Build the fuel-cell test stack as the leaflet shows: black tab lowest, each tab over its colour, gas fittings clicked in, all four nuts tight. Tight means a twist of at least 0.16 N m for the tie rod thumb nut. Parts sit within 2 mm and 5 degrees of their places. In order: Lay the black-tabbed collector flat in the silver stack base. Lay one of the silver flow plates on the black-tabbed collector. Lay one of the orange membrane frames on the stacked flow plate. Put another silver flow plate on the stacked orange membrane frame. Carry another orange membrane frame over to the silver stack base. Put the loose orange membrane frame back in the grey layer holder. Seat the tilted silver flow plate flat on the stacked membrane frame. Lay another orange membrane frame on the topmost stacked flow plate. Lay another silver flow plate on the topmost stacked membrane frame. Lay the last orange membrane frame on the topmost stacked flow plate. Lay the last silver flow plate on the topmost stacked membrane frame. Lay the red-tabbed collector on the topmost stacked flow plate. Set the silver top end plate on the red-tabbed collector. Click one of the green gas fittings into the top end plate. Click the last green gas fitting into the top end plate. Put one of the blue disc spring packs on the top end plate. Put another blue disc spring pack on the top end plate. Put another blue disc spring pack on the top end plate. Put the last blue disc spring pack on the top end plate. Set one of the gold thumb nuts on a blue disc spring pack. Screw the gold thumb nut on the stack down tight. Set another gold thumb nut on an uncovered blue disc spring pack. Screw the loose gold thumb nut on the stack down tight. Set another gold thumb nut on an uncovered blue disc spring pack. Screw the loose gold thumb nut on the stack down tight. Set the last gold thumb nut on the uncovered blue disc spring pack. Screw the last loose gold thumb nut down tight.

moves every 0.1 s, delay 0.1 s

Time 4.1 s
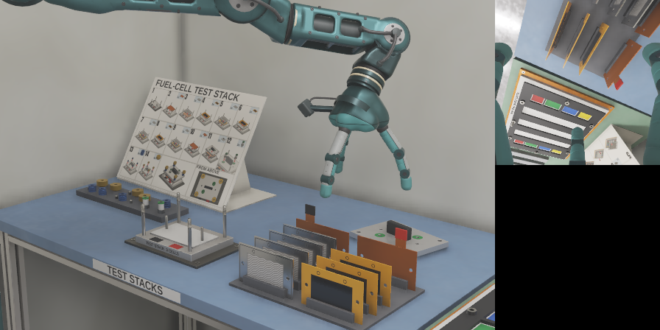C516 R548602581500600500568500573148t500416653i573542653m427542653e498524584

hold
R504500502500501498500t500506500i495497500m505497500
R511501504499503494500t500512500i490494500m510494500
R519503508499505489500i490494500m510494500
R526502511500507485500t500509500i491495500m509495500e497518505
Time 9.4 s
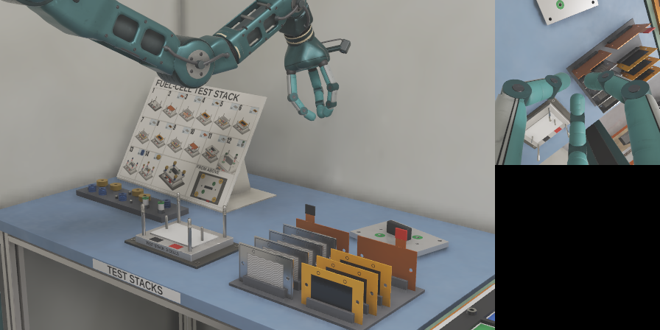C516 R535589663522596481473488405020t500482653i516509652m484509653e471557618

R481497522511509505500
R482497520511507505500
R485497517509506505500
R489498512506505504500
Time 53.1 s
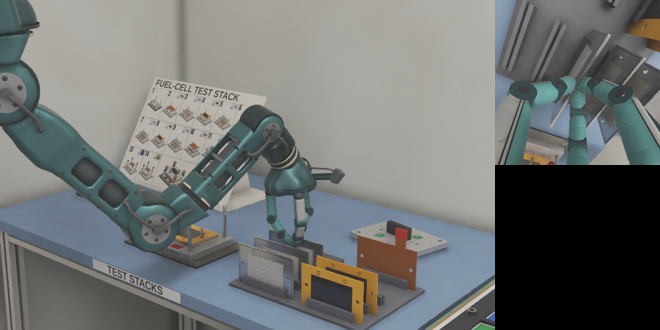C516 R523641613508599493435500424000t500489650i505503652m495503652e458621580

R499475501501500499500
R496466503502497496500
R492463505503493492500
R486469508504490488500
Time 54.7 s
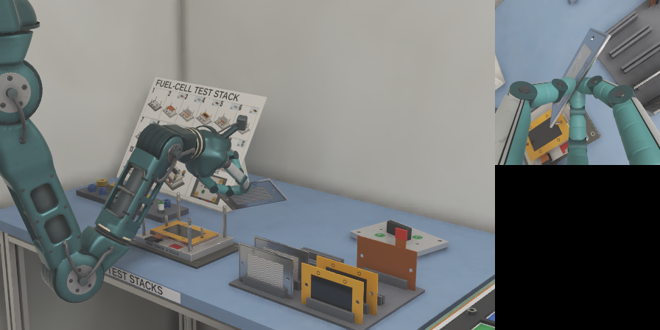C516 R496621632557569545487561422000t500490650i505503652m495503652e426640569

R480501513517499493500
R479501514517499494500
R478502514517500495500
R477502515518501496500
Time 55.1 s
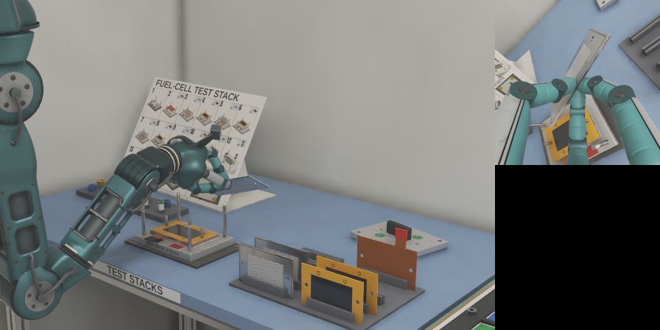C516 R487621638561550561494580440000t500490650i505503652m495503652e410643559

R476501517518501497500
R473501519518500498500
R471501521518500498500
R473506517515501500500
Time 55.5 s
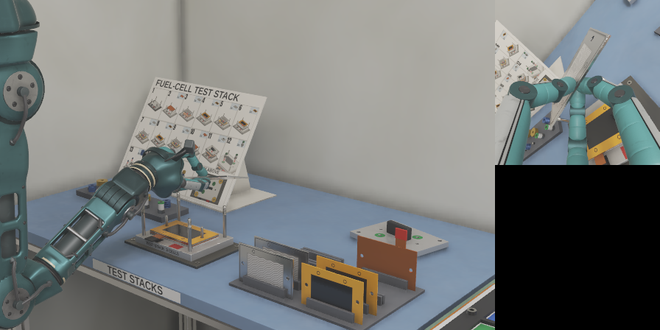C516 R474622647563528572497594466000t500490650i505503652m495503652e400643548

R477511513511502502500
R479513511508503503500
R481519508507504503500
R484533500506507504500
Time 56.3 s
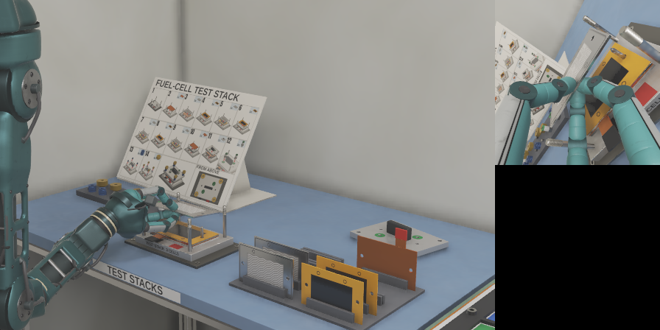C516 R460643649571520568487598484000t500490650i505503652m495503652e403642543

R500502499
hold
hold
R502501503504499498500
R504503505508497495500
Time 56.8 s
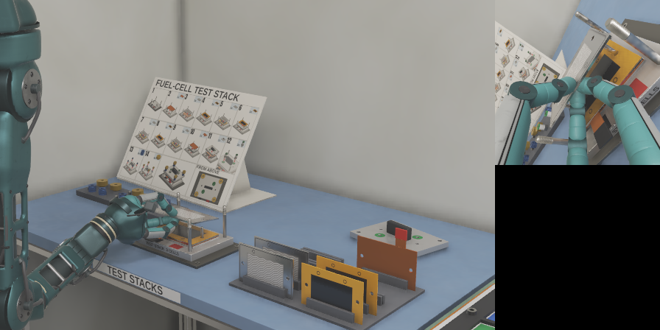C516 R460644649570520568487598485000t500490650i505503652m495503652e403642543

R505504506509496494500
R504503505509496495500
R502503503506498496500
R500505501
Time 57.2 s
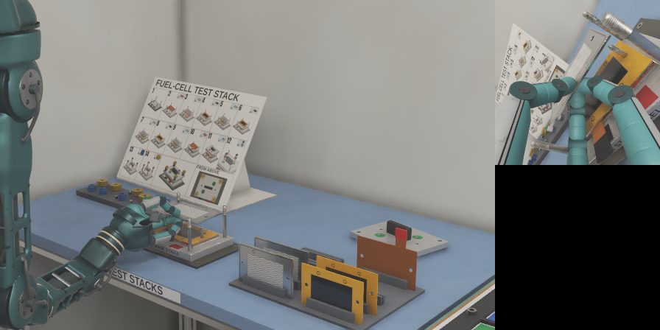C516 R462645651568505573495600498000t500490650i505503652m495503652e403643547

R500505500500500500500
R500505500499500502500
hold
R500501500499500500500
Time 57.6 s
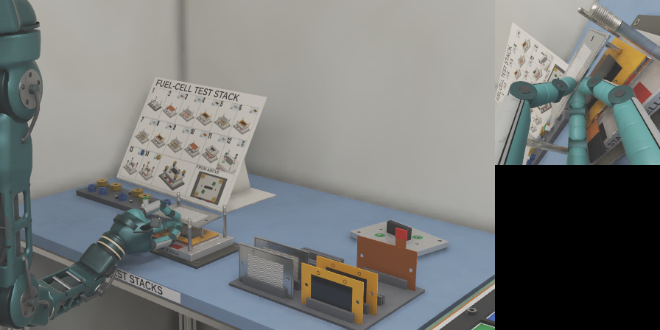C516 R462648651568505573495600498000t500490650i505503652m495503652e403643548

R500500500
hold
Rt500518489i473484478m527485478
Rt500506497i490494494m510494494
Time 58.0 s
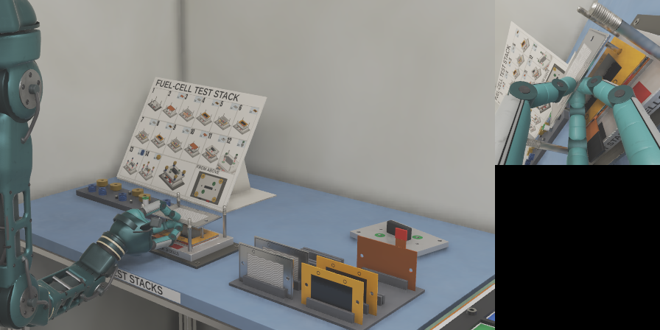C516 R462648651568506573495600497000t500490650i505503652m495503652e403643548

R500500500t500499500i501500500m499500500
Rt500499500
Rt500499499i501501499m499501499
Rt500499499i501501499m499501499
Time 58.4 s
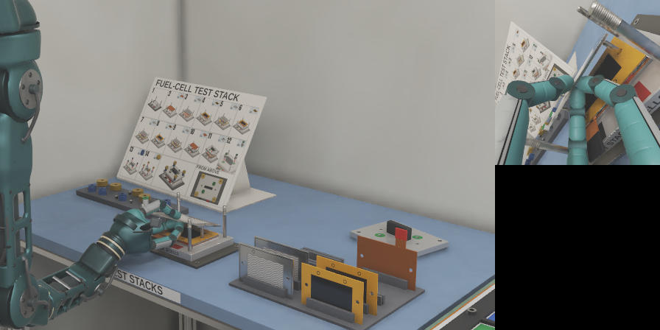C516 R462648651568506573495600497004t500486651i507504653m493504653e403643548

Rt500499499m498501499
Ri501501500m498501500
R499500499
R496500495499500501500
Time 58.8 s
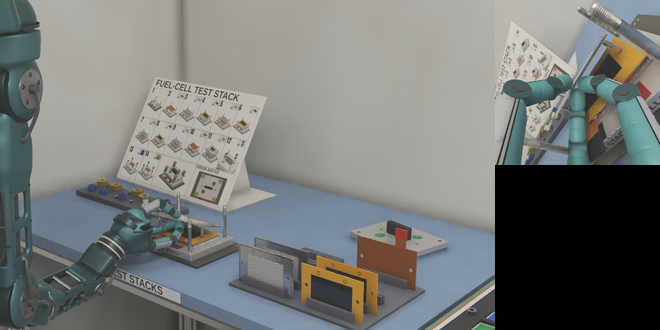C516 R462648651568505573495600497007t500485651i508505652m491505652e403643548

R492500491
R490500489499500501500
R490498489499500501500t500497500i503502500m497502500
R494492492499500501500t500496501i507504500m493504500
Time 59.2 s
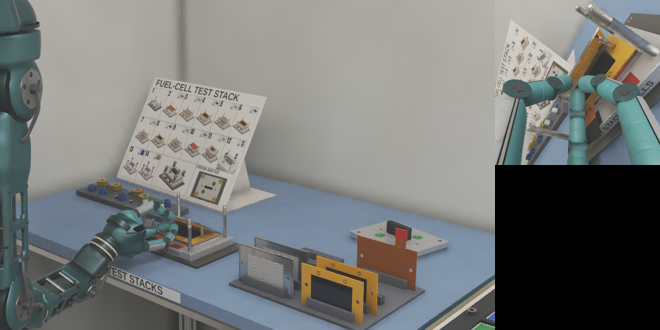C516 R458648647568508573494600495007t500485650i509505652m491505652e402642544

R499484498499500501500
R507472508497498501500t500500502
R517463514495496501500m498501501
R528462507492497500500t500501501
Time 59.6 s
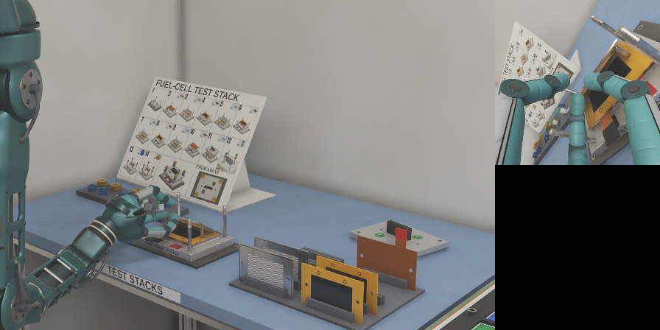C516 R461636649565512575492599490019t500482652i515509652m485509652e401642542

R535468494489500500500
R538480479486503502500
R537491470484504503500
R534496469484504503500
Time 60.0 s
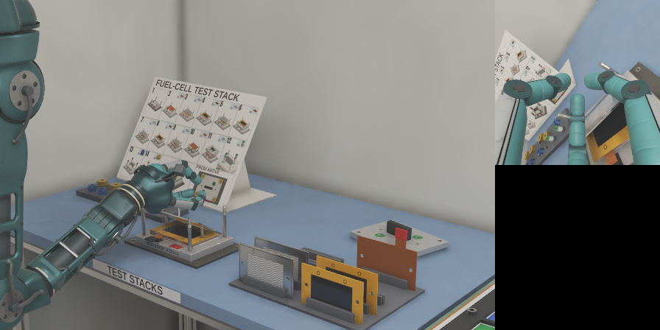C516 R477627642566529569490595470019t500482653i516509652m484509653e398643546

R531498471484504504500
R530500472484504505500
R529500473483503506500
R528499475483502506500
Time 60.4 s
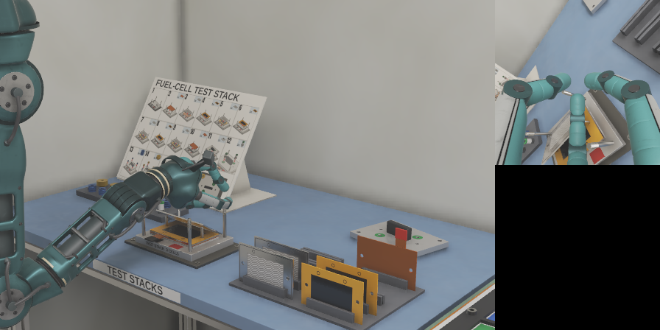C516 R489627631567546558483586452019t500482653i516509652m484509653e400643551

R527499475483502506500
R526499476483502507500
R525498477483501508500
R525498478483501508500
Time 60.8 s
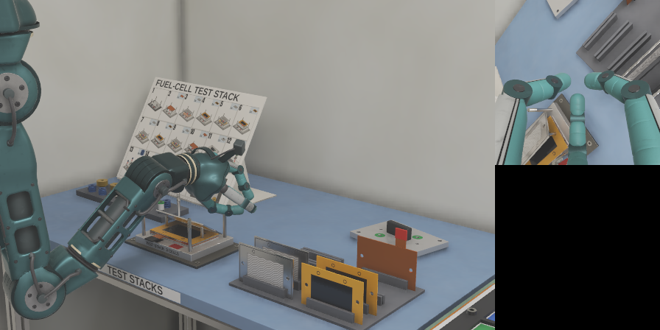C516 R502627619562567540474566430019t500482653i516509652m484509653e417643561

R525499478484501509500
R526499477485502511500
R527499477486502511500
R527498476487503512500
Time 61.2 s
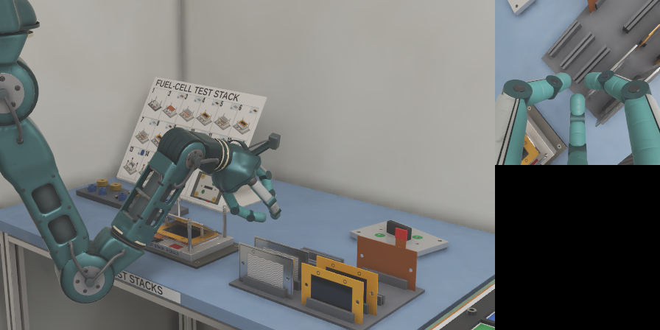C516 R512627610554581524465547419019t500482653i516509652m484509653e432639566

R528498475488504513500
R530498474489505514500
R530498473491505515500
R532498471493506515500
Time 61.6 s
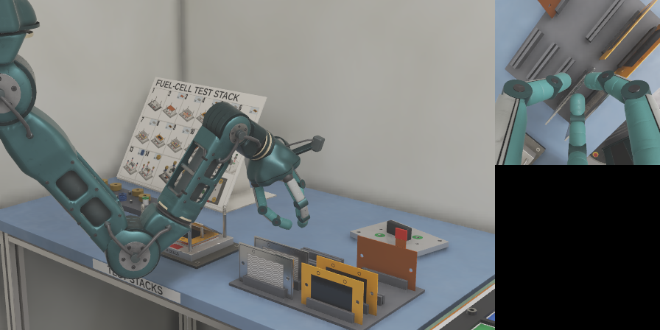C516 R527626597534594504452521415019t500482653i516509652m484509653e457626569

R534499469494507515500
R535504469496509514500
R534510470498510513500
R524517478500507509500
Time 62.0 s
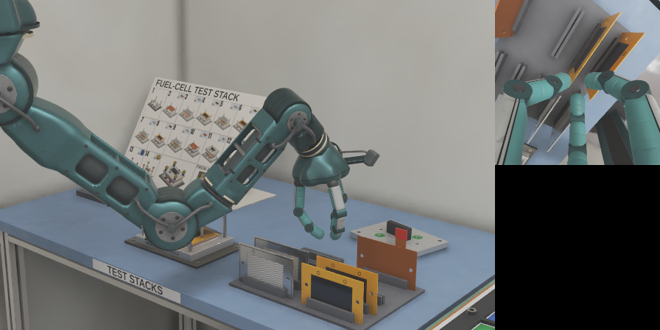C516 R541628583511599494438503421019t500482653i516509652m484509653e472612565

R512521488500504503500
R504515496
R500506500500500499500
hold
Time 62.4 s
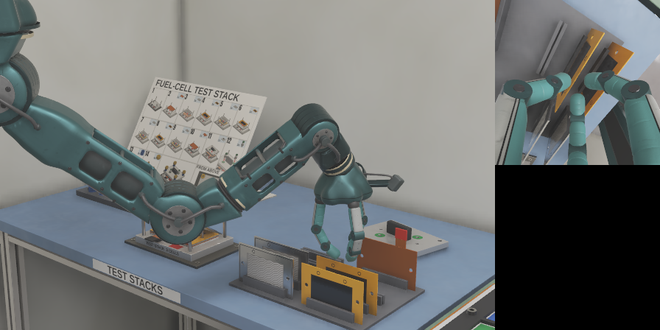C516 R544634580508599494436500423019t500482653i516509652m484509653e472611564

hold
R500507499501500499500t500501500i499499500m501499500
R500514499t500503499i497498499m504498499
R499516499t500506497i492496496m508495496
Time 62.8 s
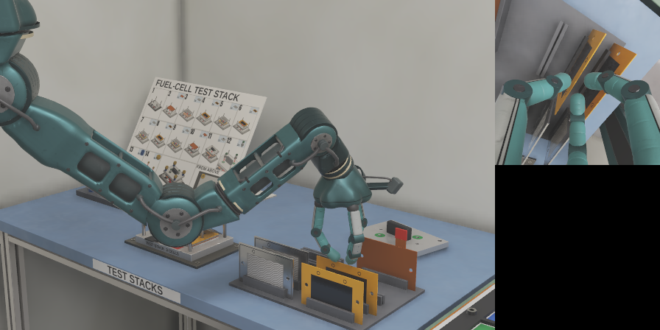C516 R545637580509599495436502424019t500483653i515509652m485509653e472612563

R499513499500500499500t500501500i499500500m501500500
R500508499t500499501
hold
R500500500
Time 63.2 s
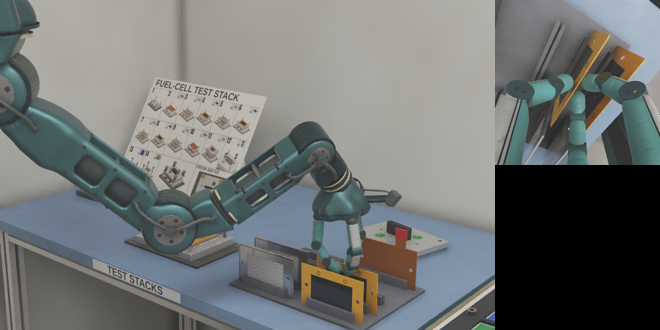C516 R544641580510599495436502424014t500485652i513508652m487507652e469615563

Rt500502500i499499500m502499500
Rt500505500i497498500m504498500
hold
Rt500505500i496498500m504498500
Rt500505500i496498500m504497500
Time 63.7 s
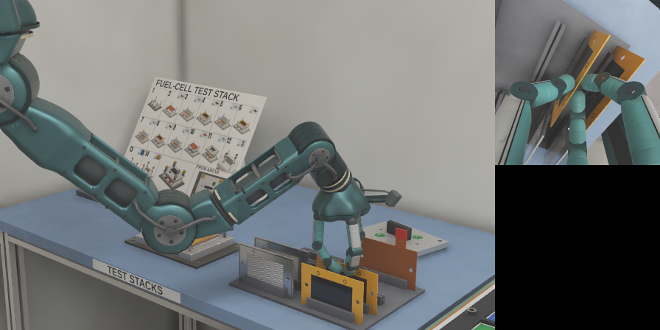C516 R544641580510599495436502423009t500488652i512507652m489506652e469615563

Rt500501500i496498500m505497500
Ri496498500m500500499
Ri495497500
Rt500500499i495497500m499501499
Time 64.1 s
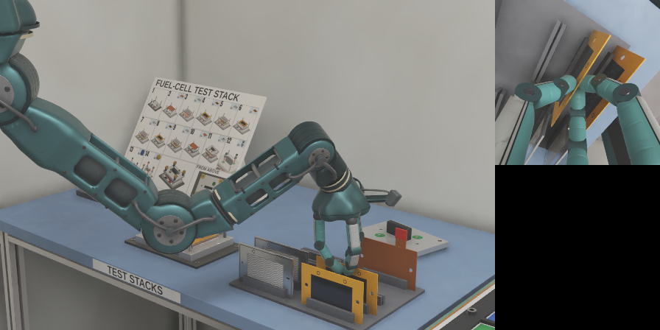C516 R544641580510599495436502423004t500489653i508505653m492505653e469615563

Rt500507497i494497496m508495497
Rt500512494i489494491m514492493
Rt500516492i485491488m519489489
R500498500t500514493
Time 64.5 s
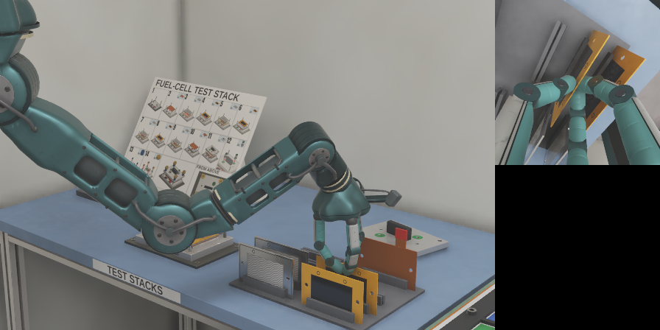C516 R544641580510599495436502424000t500490653i507504652m493504652e469615563

R500487500
R500472500
R498459501
R496451504
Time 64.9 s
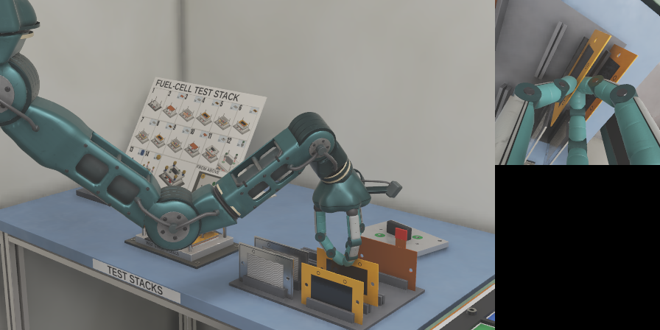C516 R544633580510599495436502423000t500490652i506504652m494503652e473611563

R490451509499496495500
R484457514499491489500
R477473520499488487500
R472489525500488487500
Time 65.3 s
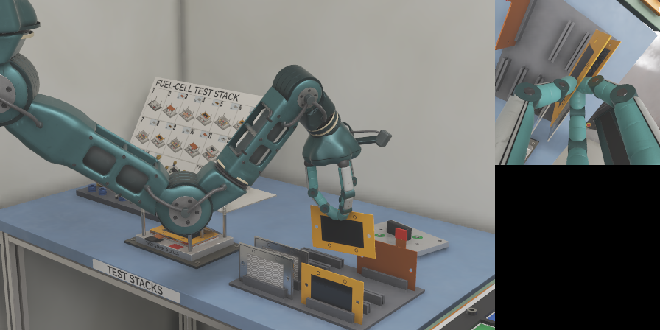C516 R541615583519598495441508419000t500490652i506504652m494503652e475608566

R471499527502489486500
R471504527504489485500
R471506526506490486500
R471506525507491486500
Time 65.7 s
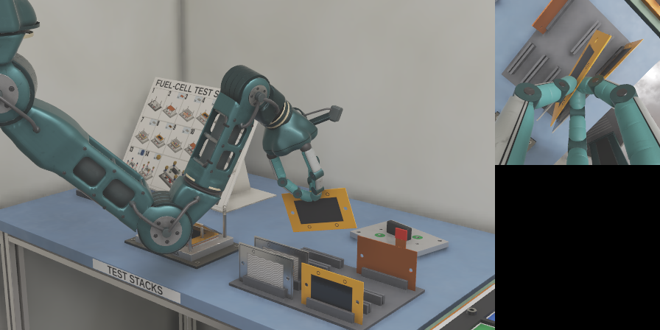C516 R528612595541591504459522411000t500490653i506504652m494503652e464619569

R472505525509492486500
R473505524511494487500
R474505523512495488500
R474505523514496489500
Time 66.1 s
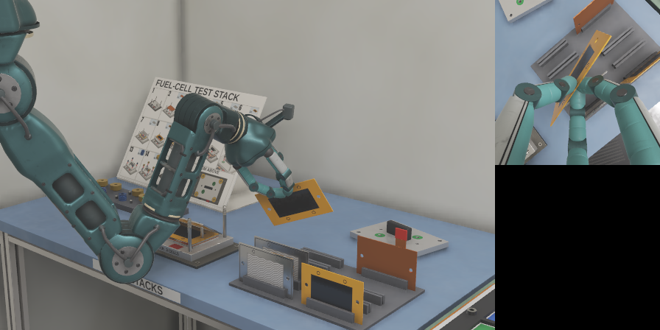C516 R516614606557579521476541412000t500490653i506504652m494503652e446632568

R475505522516497490500
R475505522517498491500
R475505522518498493500
R476505522518499494500
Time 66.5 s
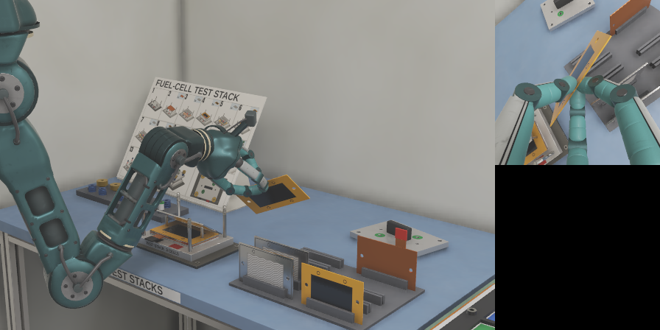C516 R503616617567560543489566425000t500490653i506504652m494503652e419642562

R476505523518500495500
R474505524519500496500
R472505526519499497500
R469505529519498498500
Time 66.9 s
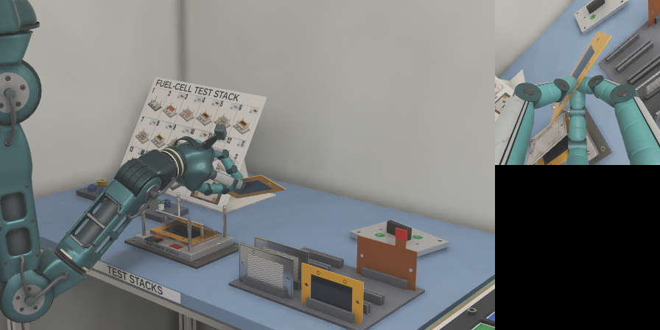C516 R492618628570542558494584446000t500490653i506504652m494503652e402643553

R466506532519498499500
R464506534518497499500
R467505531514497500500
R472505526511498501500
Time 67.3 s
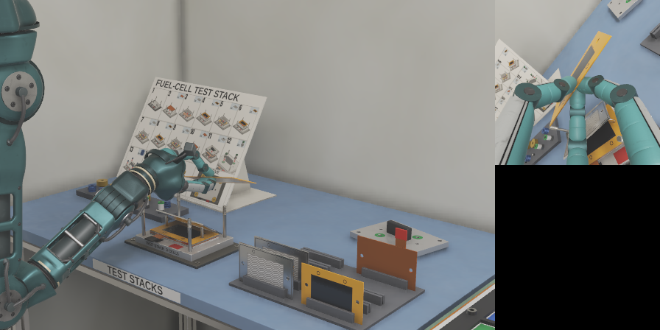C516 R478620640568526568496595468000t500490653i506504652m494503652e398643547

R474510523509499503500
R474521519507501504500
R477532511505503504500
R484540501503505504500
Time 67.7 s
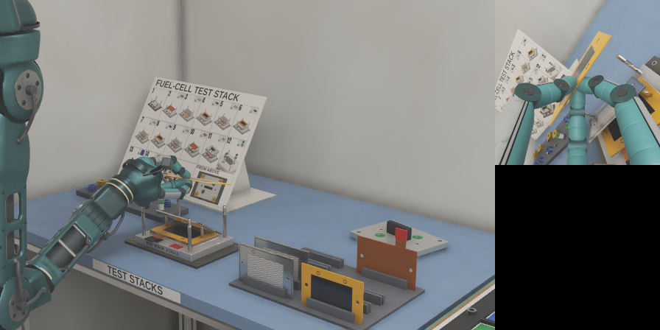C516 R466626650567519572492598481000t500490653i506504652m494503652e401643545

R491540494501505503500
R495532493500503502500
R497521495
R498510498
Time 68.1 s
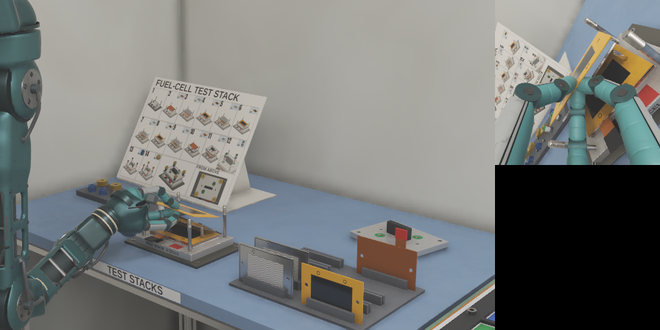C516 R461642649571520568487598484000t500490653i506504652m494503652e403642543

hold
hold
R500501500500498499500
R500504500500497497500
